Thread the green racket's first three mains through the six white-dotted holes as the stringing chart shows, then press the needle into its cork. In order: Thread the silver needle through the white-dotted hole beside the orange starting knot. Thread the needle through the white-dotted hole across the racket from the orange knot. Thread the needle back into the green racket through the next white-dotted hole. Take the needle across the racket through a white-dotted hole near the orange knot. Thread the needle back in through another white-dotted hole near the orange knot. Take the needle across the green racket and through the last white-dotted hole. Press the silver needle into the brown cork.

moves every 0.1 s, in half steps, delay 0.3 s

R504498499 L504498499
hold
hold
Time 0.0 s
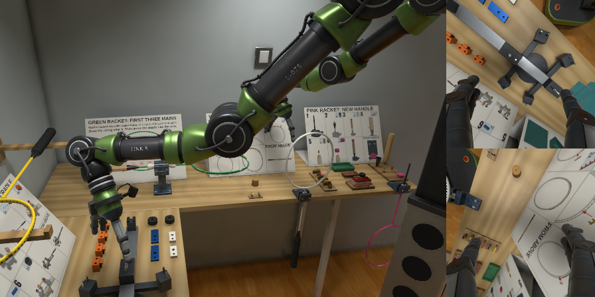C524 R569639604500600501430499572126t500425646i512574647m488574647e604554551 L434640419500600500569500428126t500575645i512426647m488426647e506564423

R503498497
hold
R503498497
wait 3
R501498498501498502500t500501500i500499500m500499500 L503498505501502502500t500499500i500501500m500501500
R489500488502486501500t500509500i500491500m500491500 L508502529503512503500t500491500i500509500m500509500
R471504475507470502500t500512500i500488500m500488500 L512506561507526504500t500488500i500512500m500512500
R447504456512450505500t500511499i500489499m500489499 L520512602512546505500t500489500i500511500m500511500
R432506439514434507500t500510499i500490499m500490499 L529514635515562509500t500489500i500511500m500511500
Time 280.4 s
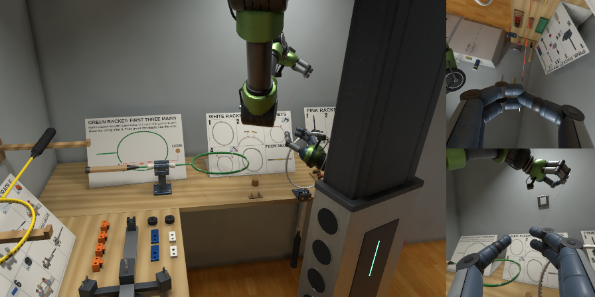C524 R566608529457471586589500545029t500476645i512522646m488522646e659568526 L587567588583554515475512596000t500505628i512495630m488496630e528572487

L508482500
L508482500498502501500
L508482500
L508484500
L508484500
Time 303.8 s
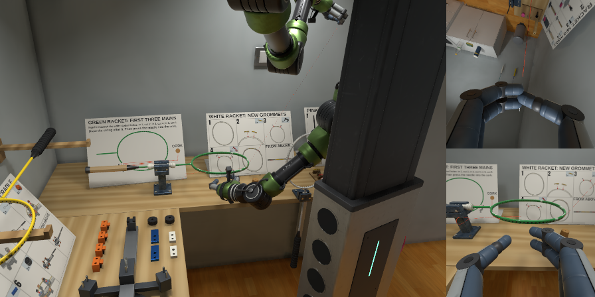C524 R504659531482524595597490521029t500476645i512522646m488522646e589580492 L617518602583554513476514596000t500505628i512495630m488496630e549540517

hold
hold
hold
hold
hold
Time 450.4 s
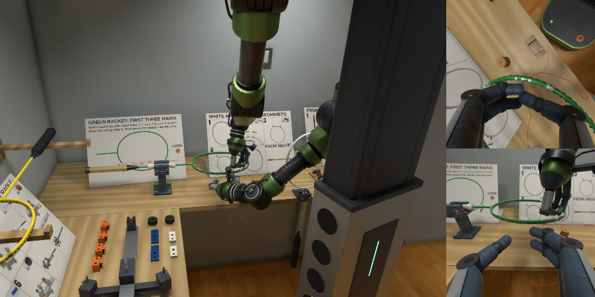C524 R504659531482524595597490521029t500476645i512522646m488522646e589580492 L525663568520597516446524420000t500506628i512496630m488495630e520569494

hold
L496500499
Lt500499500
L498500501
L497500503
hold
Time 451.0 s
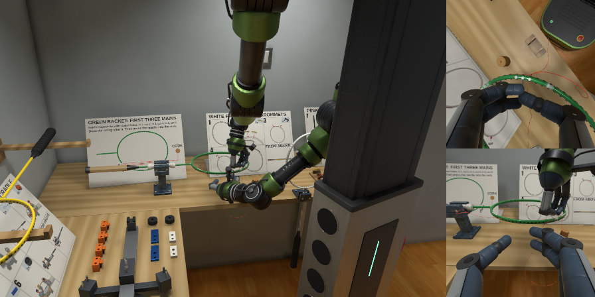C524 R504659531482524595597490521029t500476645i512522646m488522646e589580492 L524663568520597516446524420000t500505628i512496630m488496630e520568495

L495500503
L497500503
L495500503t500498499
L497500503
L495500503
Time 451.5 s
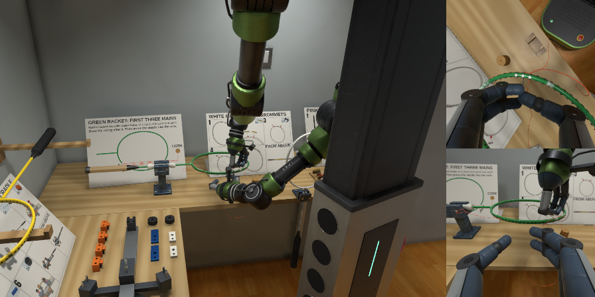C524 R504659531482524595597490521029t500476645i512522646m488522646e589580492 L524663568520597516446524420000t500505628i512496630m488496630e519568496

L495500503
hold
L496500501i500503499
Lt500499500i500502499
hold
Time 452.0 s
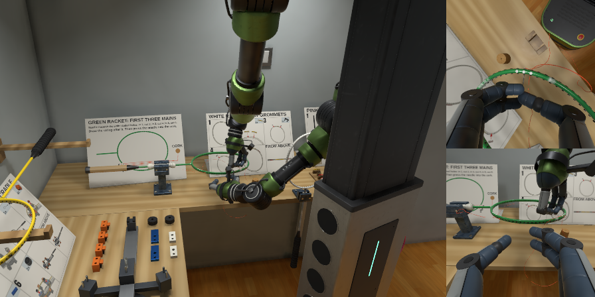C524 R504659531482524595597490521029t500476645i512522646m488522646e589580492 L522663569520597516446524420000t500505628i512496630m488496630e519567497

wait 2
Lt500501500i500500499m500499500
Lt500504501i500496500m500496500
Lt500506502i500493501m500494501
Li500494501
hold
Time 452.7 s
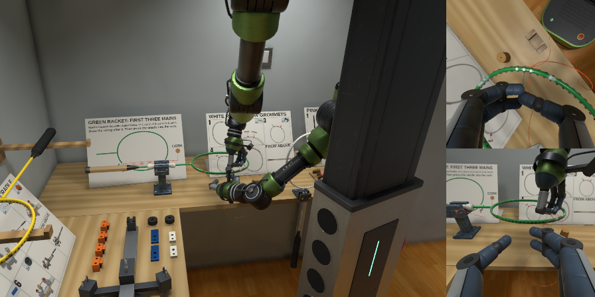C524 R504659531482524595597490521029t500476645i512522646m488522646e589580492 L522663570520597516446524420000t500505628i512496630m488496630e519567498

hold
Lt500501500
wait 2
L503500497
L507498496
L511500493498500499500
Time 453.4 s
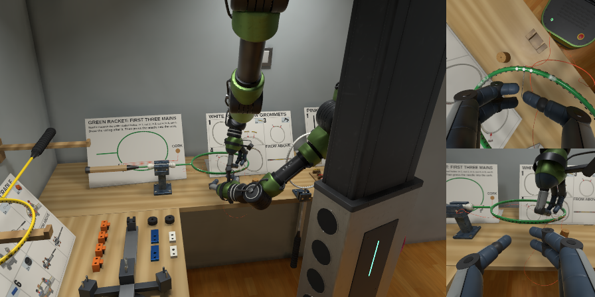C524 R504659531482524595597490521029t500476645i512522646m488522646e589580492 L522663570520597516445524420005t500512630i512490631m488490631e519567498

L514500490
L514500490497498497500
L514498490
L513498493
L511498493
hold
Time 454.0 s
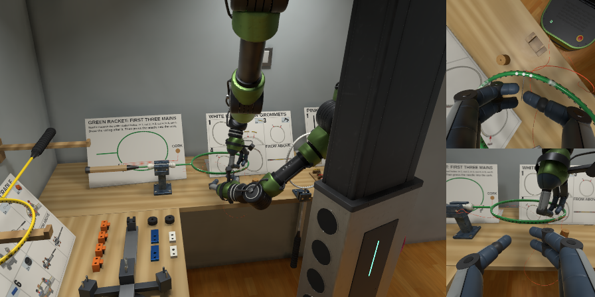C524 R504659531482524595597490521029t500476645i512522646m488522646e589580492 L524663569521597515446524419005t500512630i512490631m488490631e519567497

L505498495
hold
hold
hold
hold
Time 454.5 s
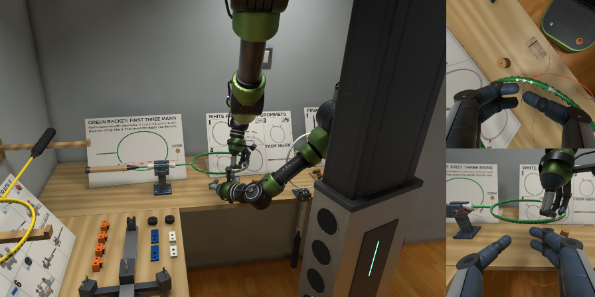C524 R504659531482524595597490521029t500476645i512522646m488522646e589580492 L525663568522597514447524419005t500512630i512490631m488490631e520567496

Lt500497500i500503500m500503500
Lt500495500i500505500m500505500
Lt500495500i500505500m500505500
L499500498t500495500i500505500m500505500
Lt500500499i500505500m500500499
Lt500501499i500505499m500500499
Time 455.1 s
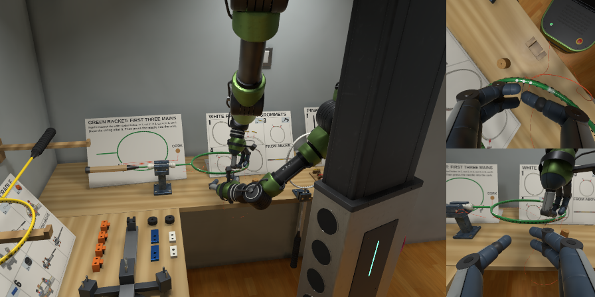C524 R504659531482524595597490521029t500476645i512522646m488522646e589580492 L525663568522597514447524419000t500509630i512492631m488492631e520568496

Lt500497498i500501498m500503498
Lt500494498i500502498m500504499
L499500496m500504499
hold
hold
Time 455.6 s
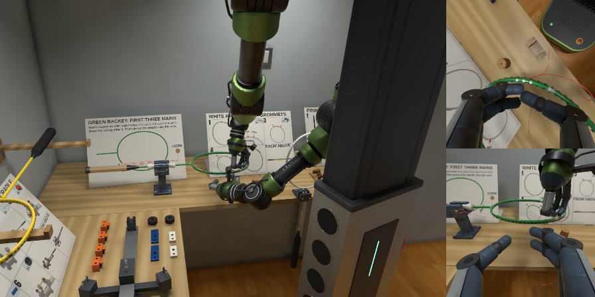C524 R504659531482524595597490521029t500476645i512522646m488522646e589580492 L525663568522597514447524419000t500508629i512496631m488494630e520568496

hold
L501500498
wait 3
L501500496501500502500
L499498496503498505500
L499496496504498507500
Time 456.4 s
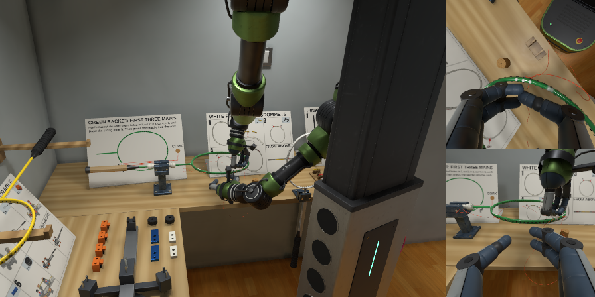C524 R504659531482524595597490521029t500476645i512522646m488522646e589580492 L525663568522597514447524419000t500505629i512495630m488494631e520568496

L499496496506498509500
L499496496506498509500
L501494496506498507500i500503499
L501494496503498505500
L501496498
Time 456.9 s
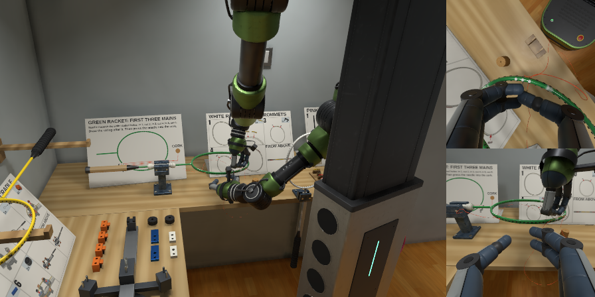C524 R504659531482524595597490521029t500476645i512522646m488522646e589580492 L525663568518597517446524419000t500505629i512496630m488495631e520569494

hold
hold
Lt500499499i500502499
hold
hold
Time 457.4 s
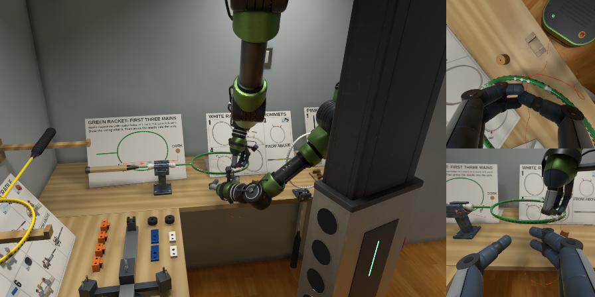C524 R504659531482524595597490521029t500476645i512522646m488522646e589580492 L525662567515597519447524419000t500505629i512496631m488496631e521571491

Lt500498499
L500498500
hold
L498498501
L498500501
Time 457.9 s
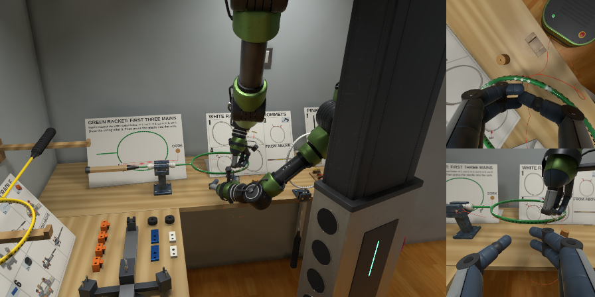C524 R504659531482524595597490521029t500476645i512522646m488522646e589580492 L525662567515597519447524419000t500505629i512496631m488496631e521571491

L498500501
L498500501
L498500501
L498500501
L496498501t500497499m500503499
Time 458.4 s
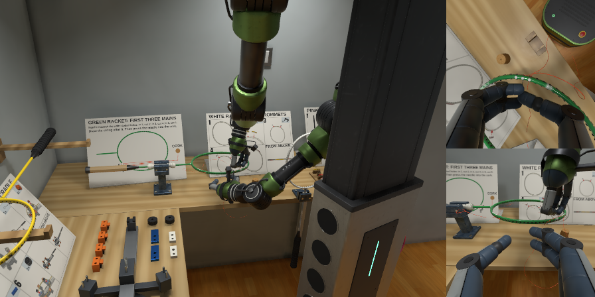C524 R504659531482524595597490521029t500476645i512522646m488522646e589580492 L524662568515597519446524419000t500505629i512496631m488496631e521570492

L496498501i500502499
hold
L498498501i500503498m500503498
L500498500t500497498
hold
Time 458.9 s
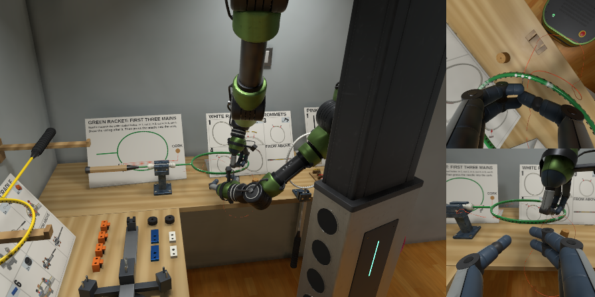C524 R504659531482524595597490521029t500476645i512522646m488522646e589580492 L523662568515597519446524419000t500505629i512496631m488496631e520570492

hold
hold
hold
hold
hold
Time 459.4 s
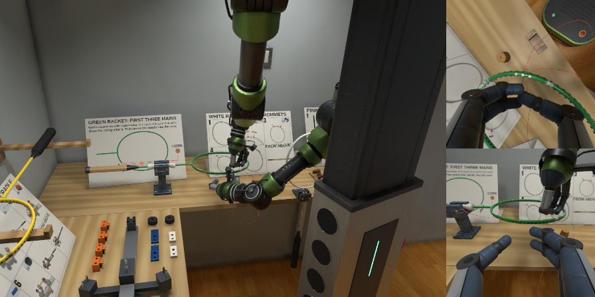C524 R504659531482524595597490521029t500476645i512522646m488522646e589580492 L523662568515597519446524419000t500504629i512496631m488496631e520570493

hold
hold
hold
hold
hold
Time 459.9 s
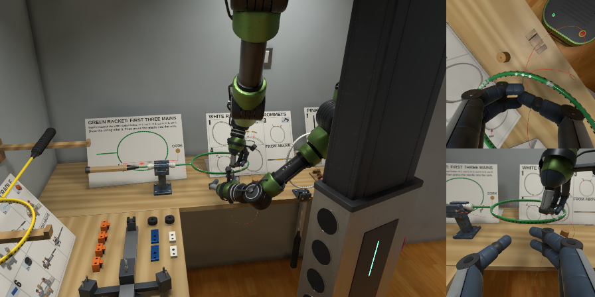C524 R504659531482524595597490521029t500476645i512522646m488522646e589580492 L523662568515597519446524419000t500504629i512496631m488496631e520570493

hold
hold
hold
hold
L500498500
